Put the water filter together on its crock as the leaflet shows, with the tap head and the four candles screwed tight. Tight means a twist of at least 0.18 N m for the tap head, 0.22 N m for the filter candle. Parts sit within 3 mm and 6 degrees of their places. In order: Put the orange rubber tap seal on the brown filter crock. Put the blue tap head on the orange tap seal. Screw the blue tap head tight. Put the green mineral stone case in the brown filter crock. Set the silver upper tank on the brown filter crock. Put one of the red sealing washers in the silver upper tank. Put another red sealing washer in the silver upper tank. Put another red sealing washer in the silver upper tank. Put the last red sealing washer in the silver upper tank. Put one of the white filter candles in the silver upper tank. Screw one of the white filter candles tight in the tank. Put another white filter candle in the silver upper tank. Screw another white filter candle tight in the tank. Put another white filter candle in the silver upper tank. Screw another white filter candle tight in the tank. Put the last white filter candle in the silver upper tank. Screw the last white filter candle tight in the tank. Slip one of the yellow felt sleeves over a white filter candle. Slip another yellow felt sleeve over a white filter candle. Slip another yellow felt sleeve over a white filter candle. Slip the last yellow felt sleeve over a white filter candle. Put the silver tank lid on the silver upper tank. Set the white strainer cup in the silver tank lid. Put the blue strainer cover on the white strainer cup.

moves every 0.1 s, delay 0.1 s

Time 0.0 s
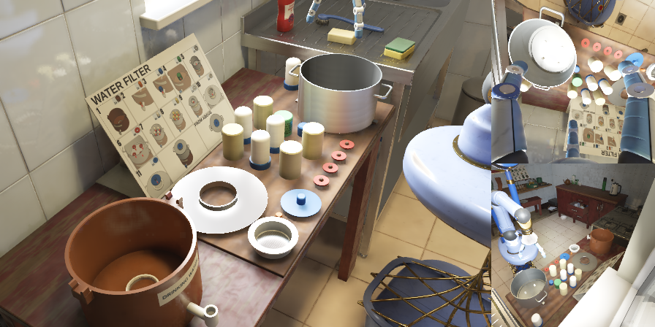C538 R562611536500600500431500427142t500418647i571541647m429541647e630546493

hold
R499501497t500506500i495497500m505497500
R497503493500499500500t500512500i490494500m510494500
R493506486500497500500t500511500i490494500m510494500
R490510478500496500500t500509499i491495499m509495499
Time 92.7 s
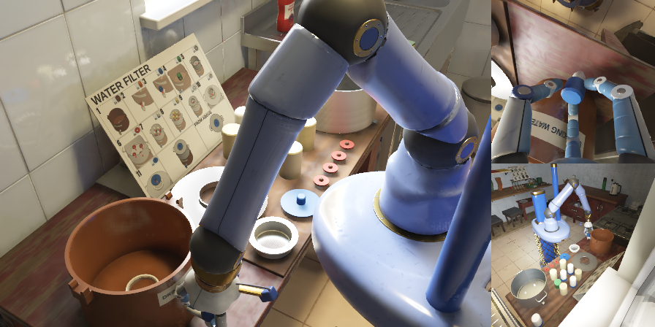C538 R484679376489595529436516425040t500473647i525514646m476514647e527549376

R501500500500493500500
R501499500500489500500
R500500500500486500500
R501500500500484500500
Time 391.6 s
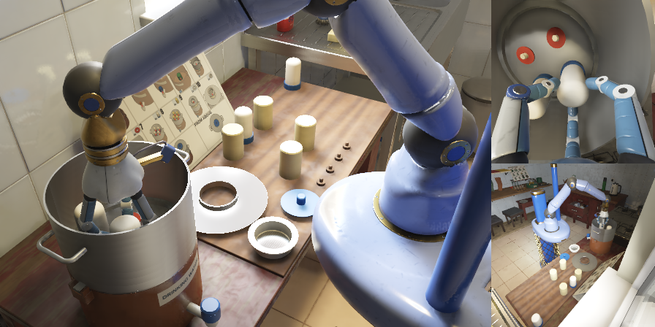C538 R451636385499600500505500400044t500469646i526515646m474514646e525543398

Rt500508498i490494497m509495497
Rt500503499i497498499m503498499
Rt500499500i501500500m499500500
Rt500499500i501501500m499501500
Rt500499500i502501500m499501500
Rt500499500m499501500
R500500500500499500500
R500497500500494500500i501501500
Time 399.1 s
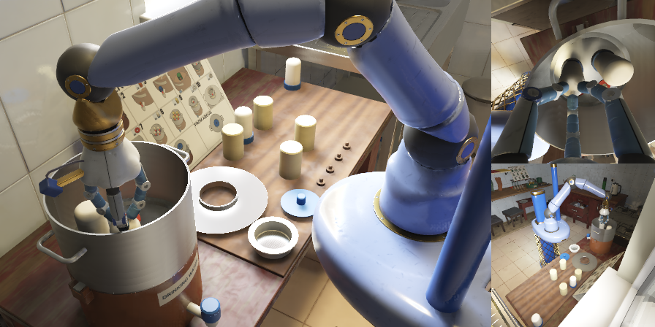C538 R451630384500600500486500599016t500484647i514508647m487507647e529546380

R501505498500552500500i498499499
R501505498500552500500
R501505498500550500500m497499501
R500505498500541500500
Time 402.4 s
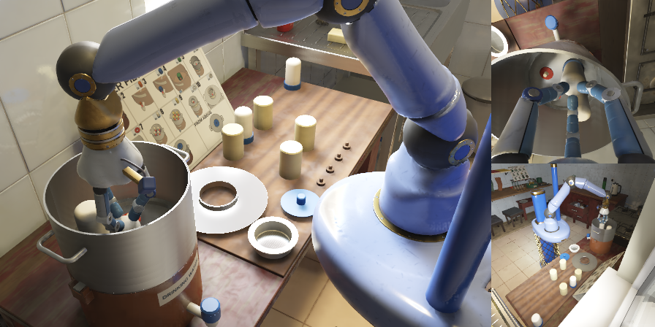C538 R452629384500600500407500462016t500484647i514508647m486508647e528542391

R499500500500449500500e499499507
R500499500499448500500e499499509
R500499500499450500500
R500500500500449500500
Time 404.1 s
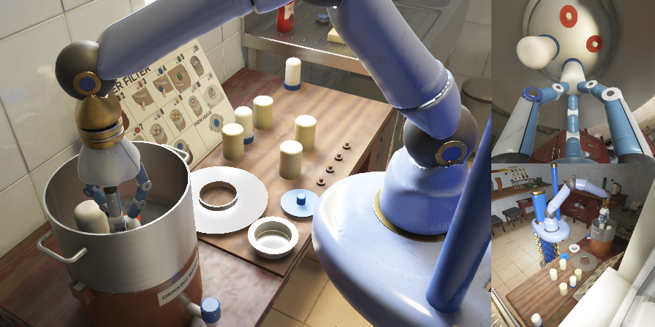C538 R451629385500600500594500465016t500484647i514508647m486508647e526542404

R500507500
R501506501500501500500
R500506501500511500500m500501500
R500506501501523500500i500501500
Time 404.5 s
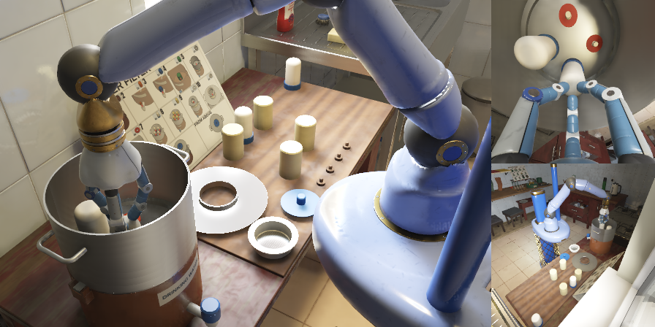C538 R451630385500600500594500465015t500484647i514507646m486507647e526542404

R500506501501535500500t500499500
R500506501500546499500i500502500m501500500
R500506501500552499500
R500506501501553499500i500503501
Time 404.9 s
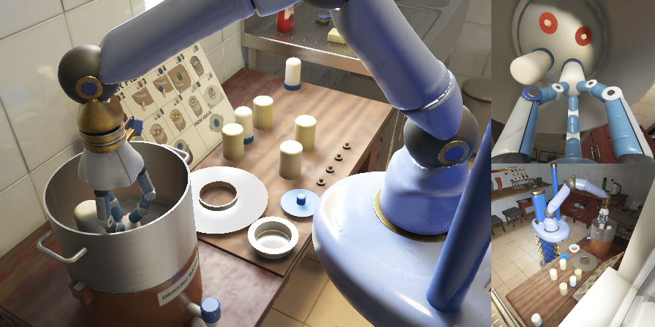C538 R451631385500600500566500425016t500484646i514506646m486508646e526542401

R501505501501552499500i499503501
R501505502500552500500e501501487
R501505502501552500500i499504501
R501505501501552499500m501497500
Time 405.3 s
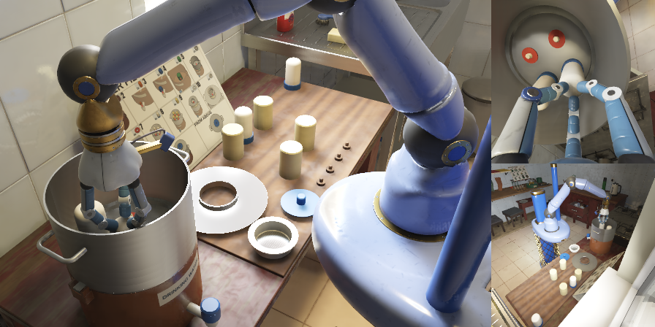C538 R452631385499600500493500400017t500484647i514507646m486510646e527542397

R500505501500552499500
R500505502500551499500m501496500
R501505501500552499500
R501505501501553499500m501496500
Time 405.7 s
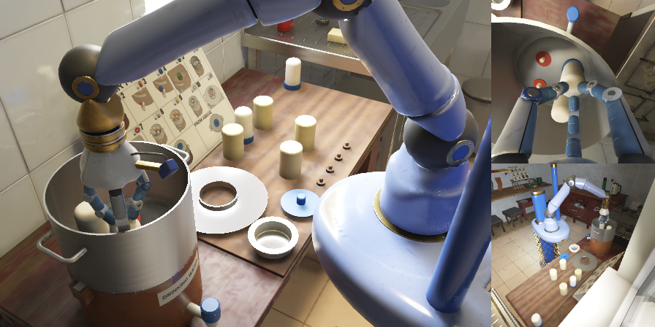C538 R452631384500600500425500434017t500484647i514509646m486510647e528542393

R501505501501552499500m501496500e499504486
R501505501500551499500i499501501m501495500e499504486
R501505501500552499500
R501505501500552499500
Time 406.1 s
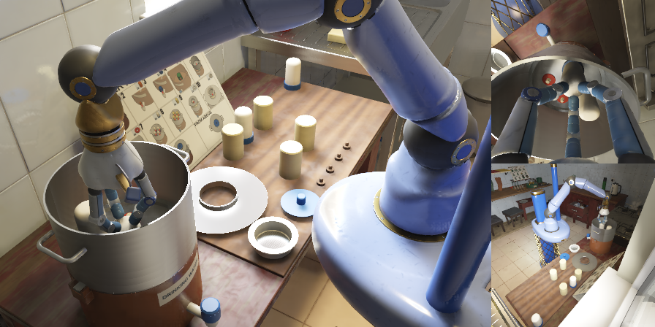C538 R451631384500600500400500506017t500484647i514509647m486509647e529543388

R501506501500553499500i499500500
R501506500500552499500i498500500m500496499
R501506500500552499500
R501506499500552499500e499507484
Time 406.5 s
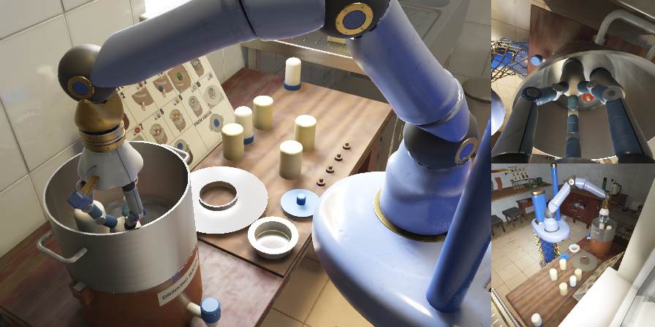C538 R451631384500600500434500575016t500484647i515508647m487507647e529544384

R501505499500552499500m500497500
R501505499500552499500t500501500
R501505499500551499500
R501505499500551499500m501498500
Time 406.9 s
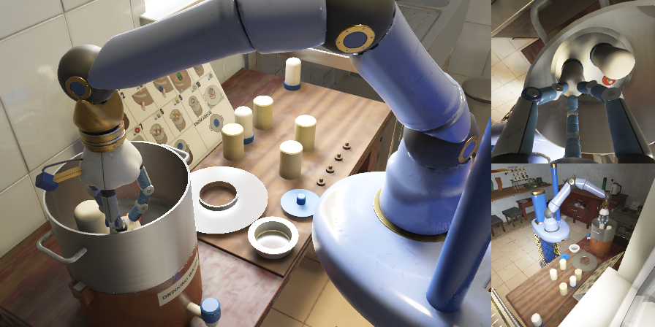C538 R451631384500600500506500600016t500483647i514508647m486507646e529546378

R501505499500553500500
R501505499500551500500e500509484
R500505499500541499500m501499500
R500505499500529499500i499502501
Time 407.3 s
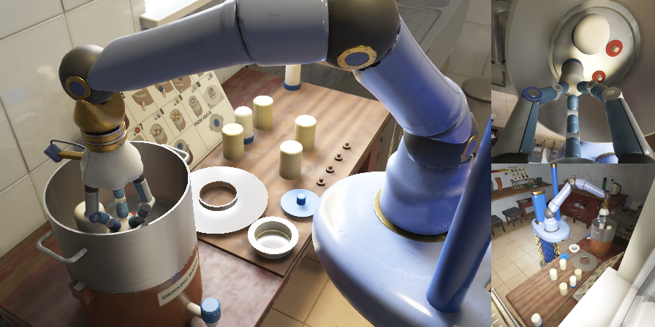C538 R451631385500600499573501568016t500484647i514507647m486507647e529549372

R500505500500516500500
hold
Ri499503500
Rt500501499
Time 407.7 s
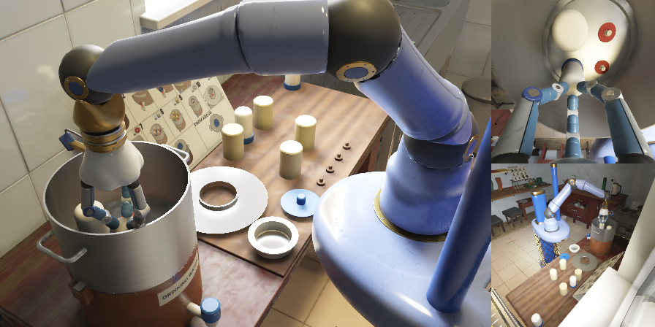C538 R451631385500600500589501546016t500484647i514507647m486507647e529550370

Rm501500499
R500503500m501500500
R500501500
R500498500
R500496500500499500500t500500501
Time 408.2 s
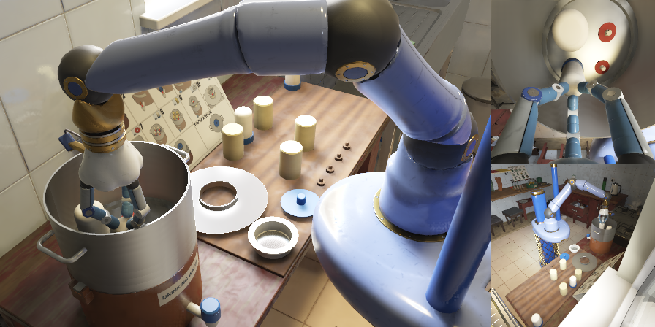C538 R451631385500600500589500546016t500485646i514509647m486507647e529550370

R500497500500490500500i500499500m500501500
R500499501500478500500i501498500
R499499500500465500500
R499499500500454500500
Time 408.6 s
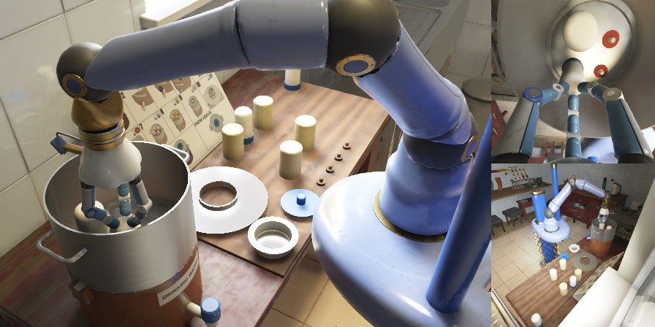C538 R451630385500600500576500565015t500485647i514509647m487508647e529549372

R500500500500449500500
R500500500500449500500
R501500500500449500500e500495510
R501500500500449500500e500495509
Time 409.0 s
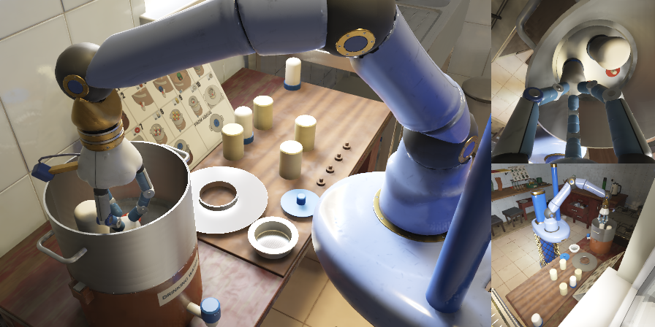C538 R451630384500600500510500600016t500485647i514508647m487508647e529546377

R500500500499449500500e500496511
R500500500499449500500
R500500500500449500500
R500500500500449500500
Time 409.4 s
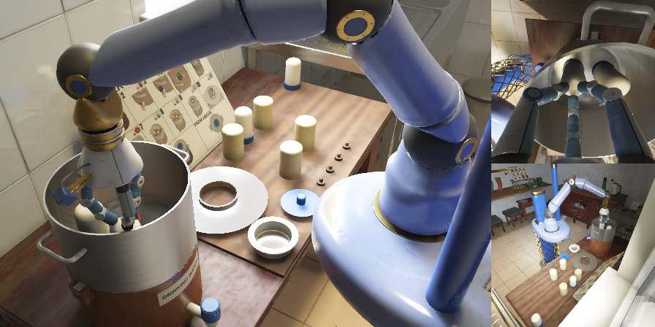C538 R451630384500600500437500578016t500485647i514508647m487508647e529544382

R500500500500449500500
R500500500500449499500
R500500500500449499500
R500500501500448500500e499498508
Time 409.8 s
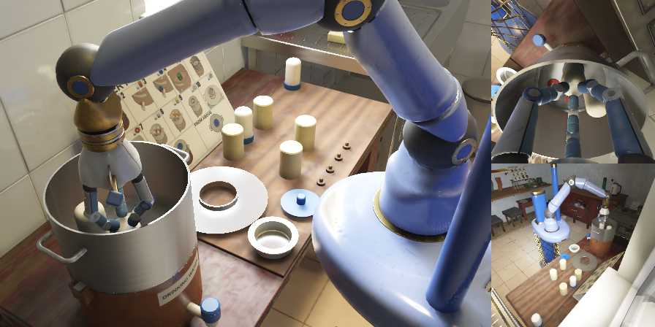C538 R452630384501600500401501511016t500485647i514508647m487508647e529543387

R501500501499449500500
R501500499499449500500
R500499500500449500500
R500499501500449500500
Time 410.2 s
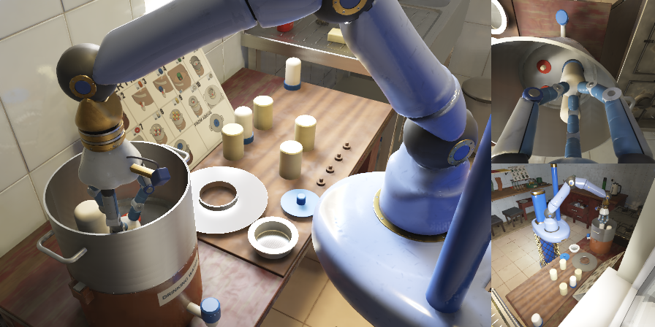C538 R452630384500600500421500438016t500485647i514508647m487508647e528542392

R500499500500448500500
R500499500500449500500
R500500500500449500500e499500507
R500500501500448500500e499500507
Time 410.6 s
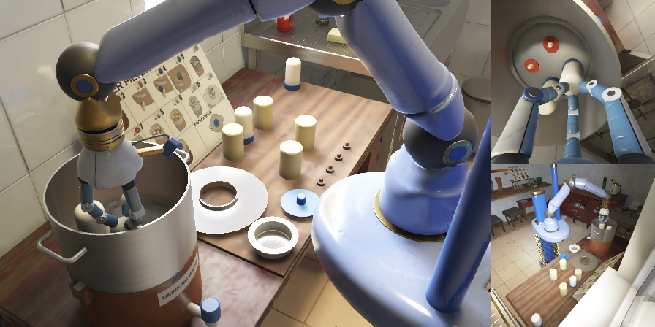C538 R452630385500600501488501401016t500485647i514508647m487508647e527542396

R501500501500449500500e499500508
R501499500500449500500e499500509
R500499500500449500500e498500510
R500500500500451500500e497500510
